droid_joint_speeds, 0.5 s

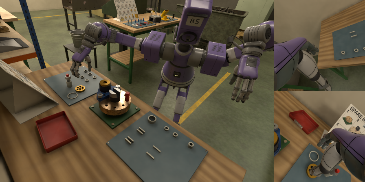R joints 15 97 40 100 81 -78 31, 495 -476 146, 0 0 -100, 95 -30 0, 68, tips 15 5 125, 24 88 125, 6 88 125, -10 40 65. L joints 21 129 42 109 109 -69 44, 487 240 256, 0 0 -100, -100 0 0, 96, tips 15 12 123, 21 -106 124, 4 -106 125, -13 -107 122. Torso joints 318. Base. Camera 1112 23 604, -77 -23 -60, -34 94 8

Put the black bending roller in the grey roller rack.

[-0.16, 0.50, 0.07, 0.37, 0.07, 0.01, 0.92, 0.29, 0.000, 0.000, 0.000, 0.000, 0.000, 0.000, 0.000, 0.000, 0.000, 0.000, 0.000, 0.002, 0.00, 0.00, 0.00, 0.00, 0.00, 0.00, 0.00, 0.00, 0.000, 0.000, 0.000, 0.000, 0.000, 0.000, 0.000, 0.000, 0.000, 0.000, 0.000, 0.000, 0.001, 0.000, 0.000, 0.000]
